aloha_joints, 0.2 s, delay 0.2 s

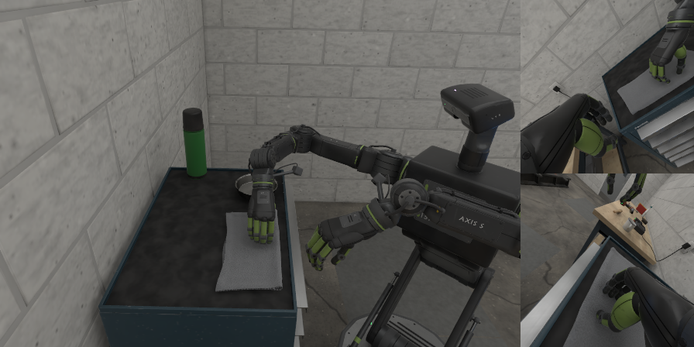R joints 108 78 -98 99 112 -63 -27, 467 -353 21, 2 3 -100, 71 71 3, 32, tips 15 24 124, 21 70 125, 4 70 125, -13 71 122, -28 73 109. L joints 112 12 -89 80 89 -57 31, 535 -108 142, 12 -12 -99, -71 69 -17, 26, tips 15 -26 124, 21 -67 125, 4 -68 125, -13 -68 122, -27 -69 110. Torso joints 349. Camera 1040 188 673, -61 -62 -49, -72 70 2
[1.962, 0.209, -1.561, 1.404, 1.547, -0.992, 0.544, 0.27, 0.015, -0.026, 0.124, 0.021, -0.067, 0.125, 0.004, -0.068, 0.125, -0.013, -0.068, 0.122, -0.027, -0.069, 0.110, 1.879, 1.366, -1.712, 1.731, 1.952, -1.103, -0.467, 0.33, 0.015, 0.024, 0.124, 0.021, 0.070, 0.125, 0.004, 0.070, 0.125, -0.013, 0.071, 0.122, -0.028, 0.073, 0.109, 0.349]

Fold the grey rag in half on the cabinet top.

[1.963, 0.208, -1.561, 1.405, 1.547, -0.993, 0.546, 0.27, 0.015, -0.026, 0.124, 0.021, -0.067, 0.125, 0.004, -0.068, 0.125, -0.013, -0.068, 0.122, -0.027, -0.070, 0.110, 1.917, 1.415, -1.668, 1.708, 1.980, -1.196, -0.501, 0.34, 0.016, 0.023, 0.125, 0.021, 0.070, 0.125, 0.004, 0.071, 0.125, -0.013, 0.071, 0.122, -0.028, 0.073, 0.109, 0.349]
